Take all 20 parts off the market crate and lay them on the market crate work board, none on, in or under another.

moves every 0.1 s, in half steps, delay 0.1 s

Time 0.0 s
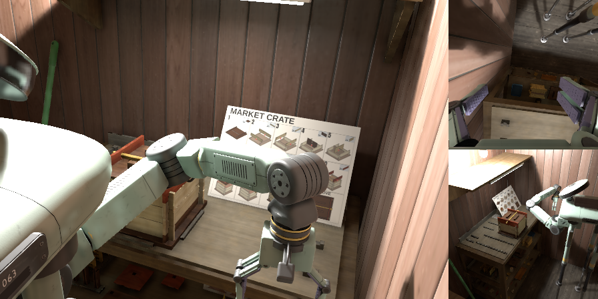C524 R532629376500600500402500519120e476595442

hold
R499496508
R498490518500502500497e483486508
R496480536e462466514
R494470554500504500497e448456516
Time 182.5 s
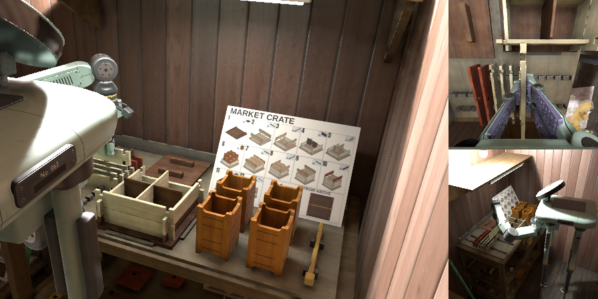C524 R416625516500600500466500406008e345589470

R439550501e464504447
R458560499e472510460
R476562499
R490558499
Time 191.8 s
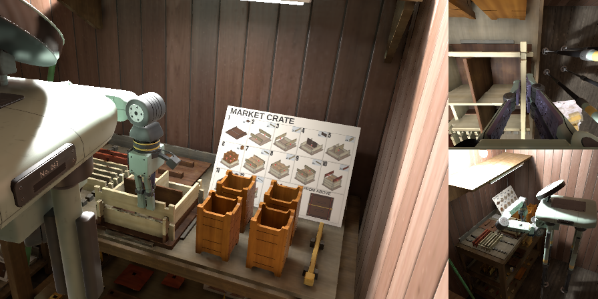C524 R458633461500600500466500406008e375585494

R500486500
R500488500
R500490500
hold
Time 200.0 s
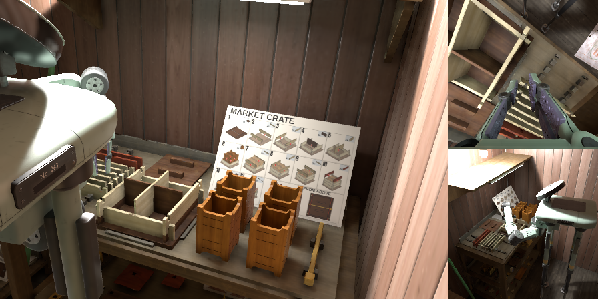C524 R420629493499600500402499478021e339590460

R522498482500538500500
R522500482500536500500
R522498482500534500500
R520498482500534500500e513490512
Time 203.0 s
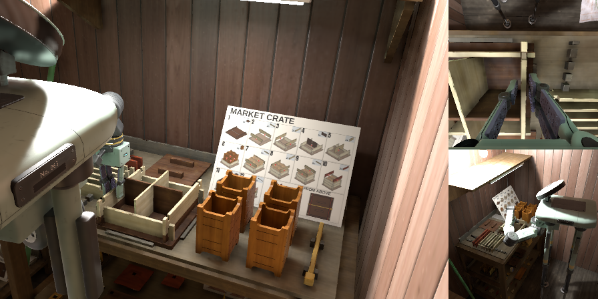C524 R430643485500600500406500533016e342596470

hold
hold
hold
hold
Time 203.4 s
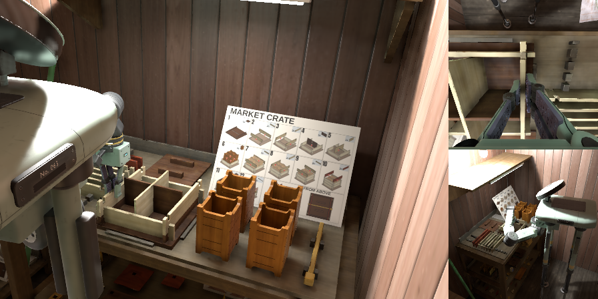C524 R430643485500600500406500533009e342597470

hold
hold
hold
R500496500
R500492500
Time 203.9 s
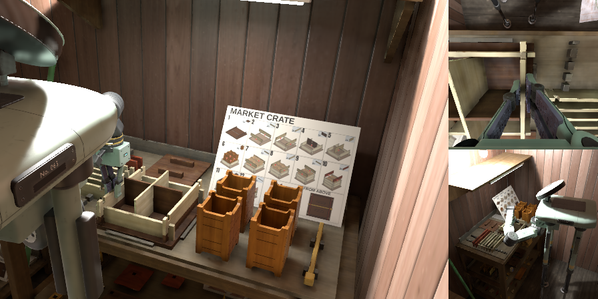C524 R430643485500600500406500533008e342597470

R500488500
R502486500
R502484500
R500482500
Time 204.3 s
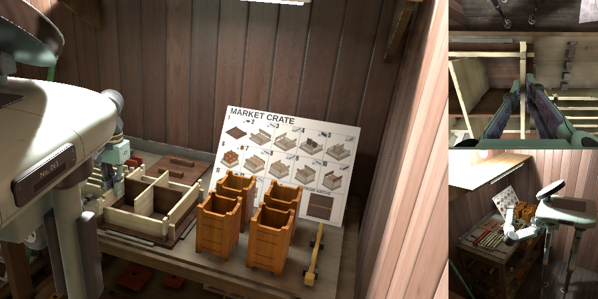C524 R430640485500600500406500533008e342595470

R498482500
R500484500e499490494
R500488500e501490494
R500490500
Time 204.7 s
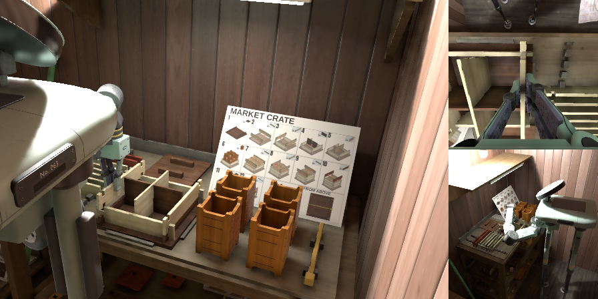C524 R430637485500600500406500533008e343594469

hold
hold
hold
hold
R498494500
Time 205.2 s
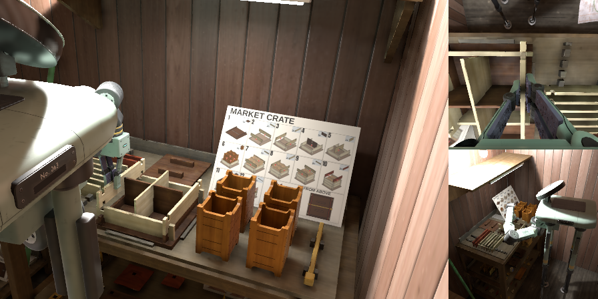C524 R430636485500600500406500533008e343593469

R498488502
R496478502
R496470502
R492464503
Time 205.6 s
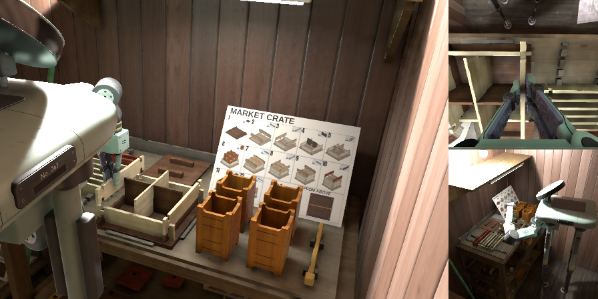C524 R429632485500600500406500533008e343592468

R489462505500498500500
R487466505500492500500
R485472506500484500500
R483484508500476500500e489482473
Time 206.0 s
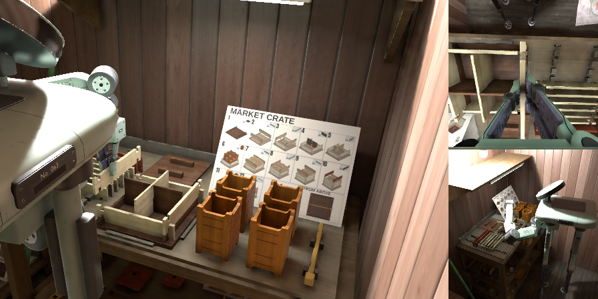C524 R427625486500600500404500530008e342590467

R481490510500470500500
R478496512502466500500
R478498512502466500500
R478500512500466500500
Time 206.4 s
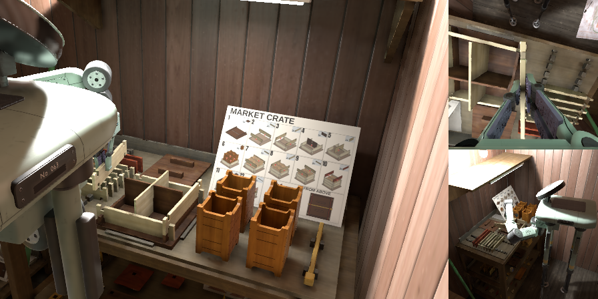C524 R423623488500600501400500508008e340587461

R479500510500464500500
R479498510500464500500
R481498510500464500500e492482467
R480498512500464500500
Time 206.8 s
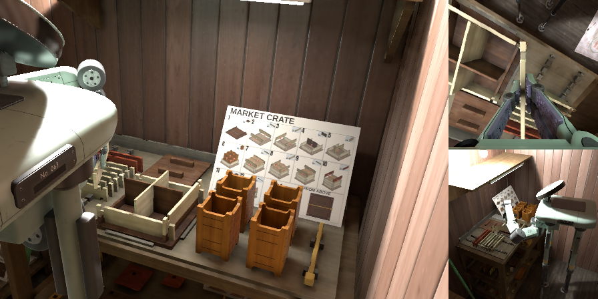C524 R419623491500600500401500483008e338585456

R478500512502464500500
R478500512502466500500
R478500512500466500500e491504487
R478502512500464500500e490516499
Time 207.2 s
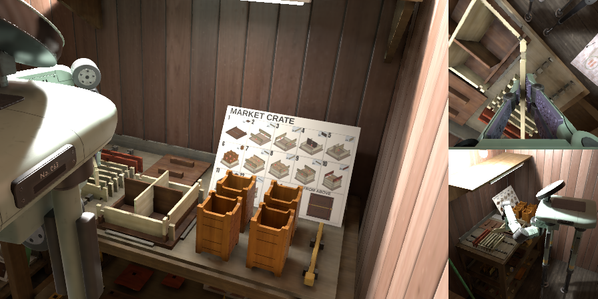C524 R413623493500600500411500455008e337583449

R478504514500464500500e491512495
R478504514500466500500e496498483
R478504514500466500500
R476506513502464500500
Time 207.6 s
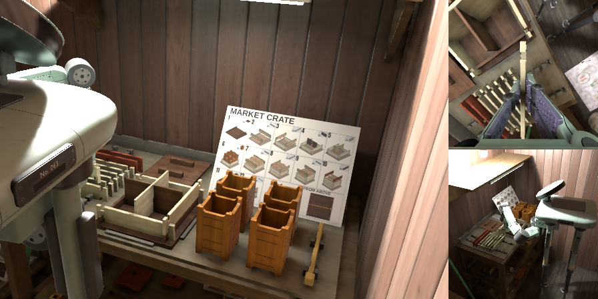C524 R409624496500600500423500436008e335584448

R476506515502464500500e493506489
R476506515500464500500e492520501
R478508516500466500500e492516499
R478518514500466500500
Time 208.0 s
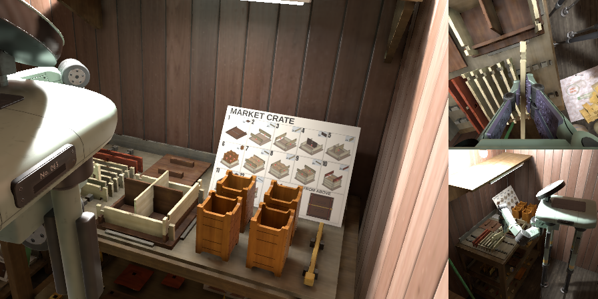C524 R404626499501600500442501418008e334585445

R479530510500468500500
R481548508500472500500
R485558504500478500500
R492560503502486500500
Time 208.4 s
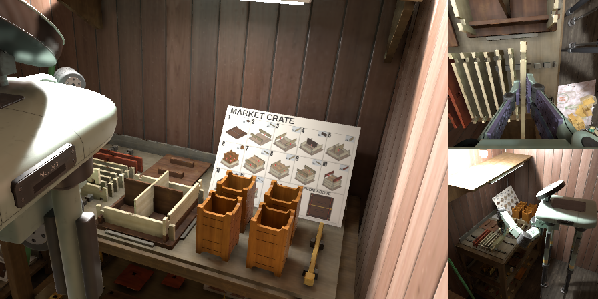C524 R400633501500600500462500408008e333587442

R496554502502492502500
R498542502
R500532502
R500520500
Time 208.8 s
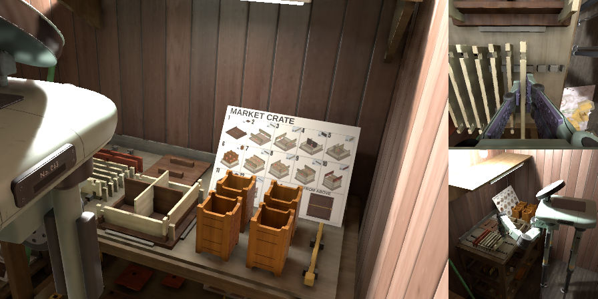C524 R399644502500600501466500406008e331591442

R500510500
R500504500
hold
hold
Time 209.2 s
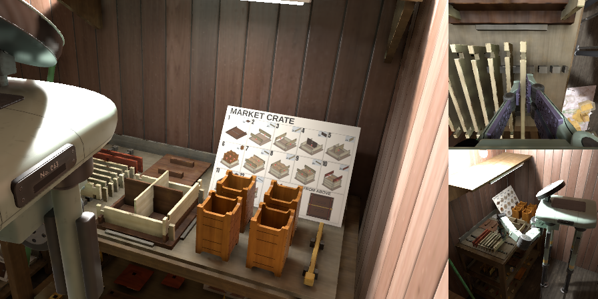C524 R399646501500600501466501406008e331592442

hold
R500500500
R498502500
R498504498
R500506498
R500508500
R500510500
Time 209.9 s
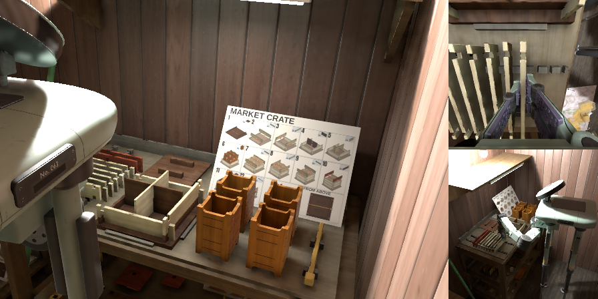C524 R399647501500600501466501406008e330592442

R500510500
R500510500
R500510500
R500512500
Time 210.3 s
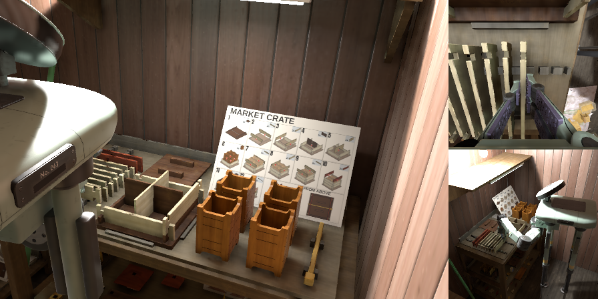C524 R399649501500600501466501406008e330593442

R500510500
R500506500
hold
hold
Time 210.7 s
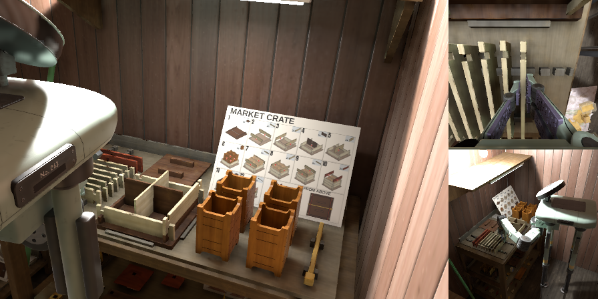C524 R399651501500600501466500406008e330594442

R500500500500500500514
R500500500500500500509
hold
hold
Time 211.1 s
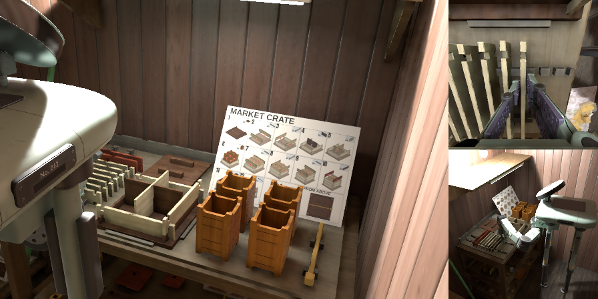C524 R399651501500600501466500406016e330594442

hold
hold
R500494500
R500484500
R502472500
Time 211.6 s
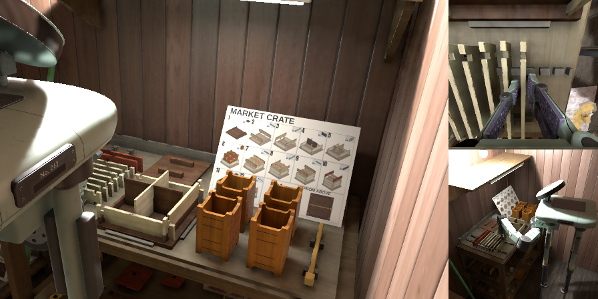C524 R399650501500600501466501406017e330594442

R502462498498502500504
R507454495498508500500
R515450492500514500500
R523448489500522500500e511478509
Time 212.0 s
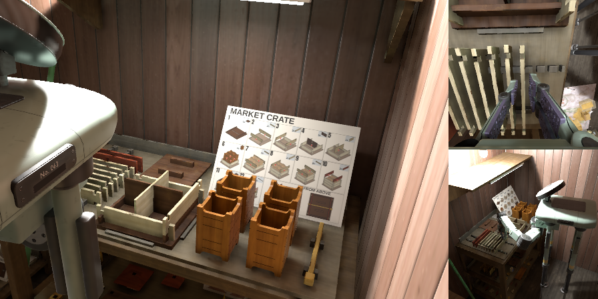C524 R401640500500600500461500408021e331590443

R530450487500528500500e512480516
R536454484498532500500e513484524
R542460483498534500500e515488530
R549468480500538500500e516490534
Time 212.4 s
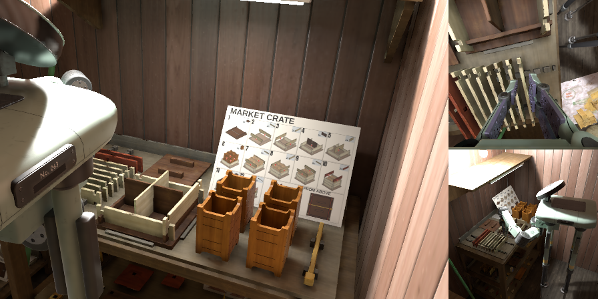C524 R407631498500600500444500417021e333587446

R551478478500536500500
R555488474500536500500
R557494475498536500500
R559496475498536498500
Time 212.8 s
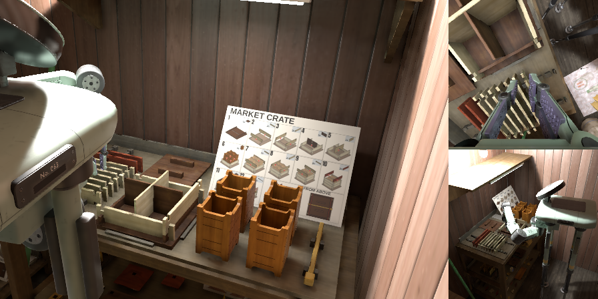C524 R418627493500600501425500434021e337585453

R560498473500536498500
R558500473500536500500e533488544
R560498473500536500500e539486547
R561498475500536500500e541488549
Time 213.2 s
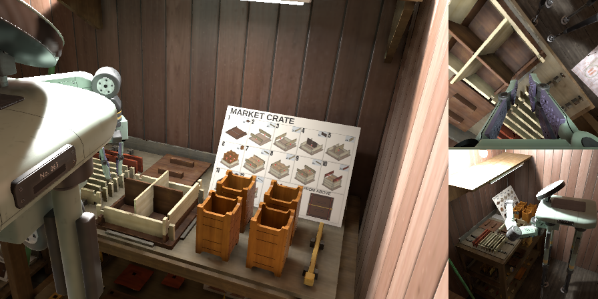C524 R431627487500600500410500457021e343584464

R559500475500536498500e542490551
R560500473498536498500e545490548
R564500471498536498500e554494553
R566500472500536500500e566512570
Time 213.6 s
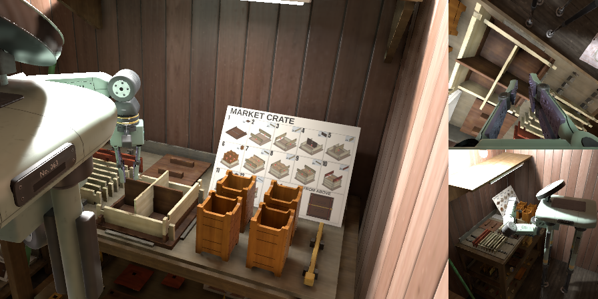C524 R443627482500600500402500481021e353581474

R570500470500536500500e576516575
R576504469500536500500
R580506467500536498500
R578506467500536498500e596510558
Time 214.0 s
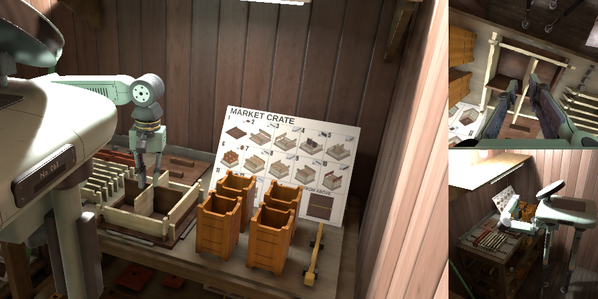C524 R461627474500600500401500511021e373581490

R572506470500534498500e594522555
R563514475500528500500
R548520482500520500500
R527524489500512498500
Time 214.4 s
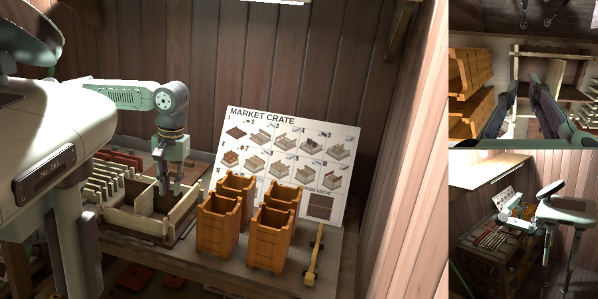C524 R473629469499600500404499530021e387583498

R513524495498506498500
R504520498
R502514498
hold
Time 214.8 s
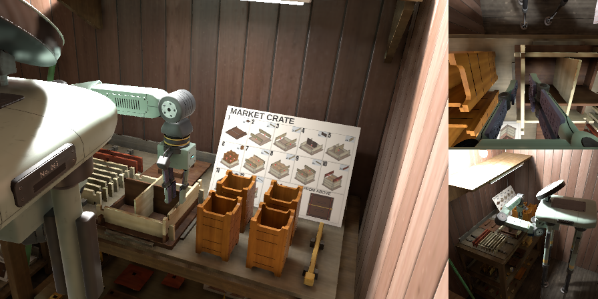C524 R476634468500600500406500533021e392585500

hold
hold
R500506500
R500512500
R500518500
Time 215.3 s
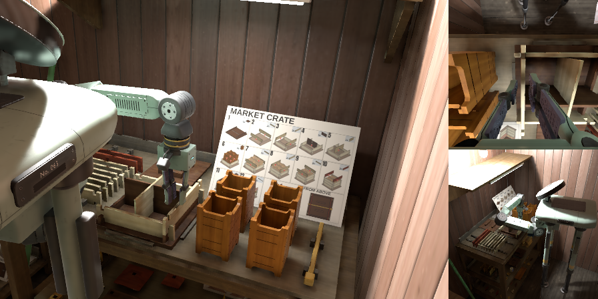C524 R476635468500600500406500533021e392585501

R500522500500502500500
R500526500
R500526500
R500522500
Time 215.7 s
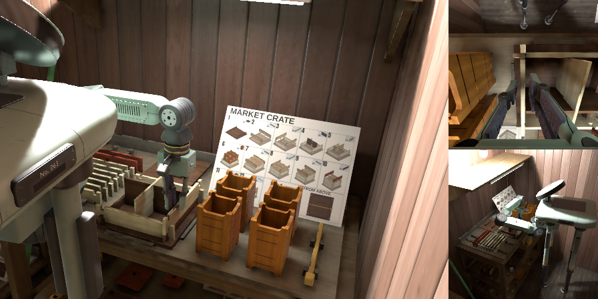C524 R476639468500600500406500534021e392587501

R500516500
hold
hold
hold
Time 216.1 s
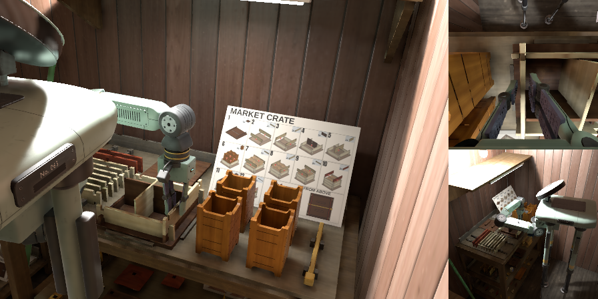C524 R476643468500600500406500534021e392589502

R500500500502500500478
hold
R500500500500500500500
hold
